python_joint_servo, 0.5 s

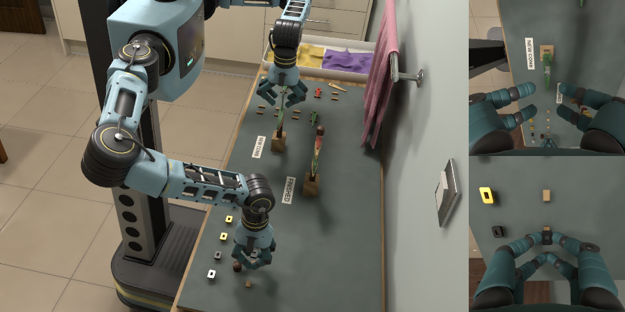R joints 85 81 -110 107 81 -65 25, 397 -399 57, 1 0 -100, 100 6 1, 10, tips 19 -13 130, 19 14 131, -19 6 128, -19 -6 128. L joints 86 28 -86 117 -92 93 92, 364 33 207, 1 0 -100, 100 5 1, 27, tips 19 22 109, 19 -22 109, -19 -21 109, -19 22 109. Torso joints 716. Base. Camera 527 -1064 976, -20 73 -66, 96 27 2
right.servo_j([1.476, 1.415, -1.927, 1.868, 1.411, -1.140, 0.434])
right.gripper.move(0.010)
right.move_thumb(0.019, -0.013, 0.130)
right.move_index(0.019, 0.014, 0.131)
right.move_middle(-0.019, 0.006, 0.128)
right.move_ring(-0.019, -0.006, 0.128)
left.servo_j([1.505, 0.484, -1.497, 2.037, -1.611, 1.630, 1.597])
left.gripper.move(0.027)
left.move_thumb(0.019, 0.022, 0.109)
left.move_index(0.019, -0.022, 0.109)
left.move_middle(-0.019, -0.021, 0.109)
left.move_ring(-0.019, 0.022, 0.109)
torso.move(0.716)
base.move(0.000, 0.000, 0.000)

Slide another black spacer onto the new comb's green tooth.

right.servo_j([1.560, 1.394, -1.816, 2.084, 1.438, -1.345, 0.647])
right.gripper.move(0.000)
right.move_thumb(0.019, -0.001, 0.125)
right.move_index(0.019, -0.005, 0.122)
right.move_middle(-0.019, -0.005, 0.123)
right.move_ring(-0.019, 0.005, 0.123)
left.servo_j([1.559, 0.666, -1.405, 2.040, -1.511, 1.713, 1.427])
left.move_index(0.019, -0.021, 0.109)
left.move_middle(-0.019, -0.022, 0.109)
